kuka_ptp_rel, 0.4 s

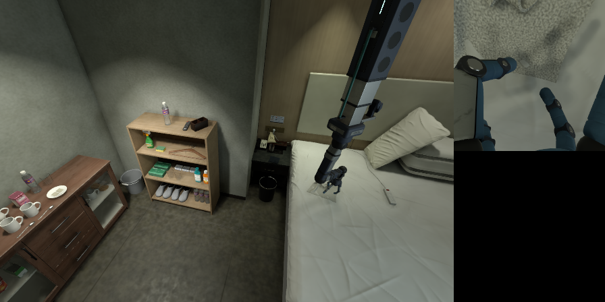R joints -4 -18 113 0 -101 90, 171 13 70, -10 -1 -99, 8 -100 0, 50, tips 0 -33 146, 114 0 129, 0 33 147, -113 0 131. Torso joints 395. Base. Camera -1243 -866 1529, 29 75 -60, 93 -37 0

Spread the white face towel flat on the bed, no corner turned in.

PTP_REL {A1 -2.05, A2 -0.08, A3 0.20, A4 0.65, A5 1.11, A6 -14.30}
GRIP(50.5)
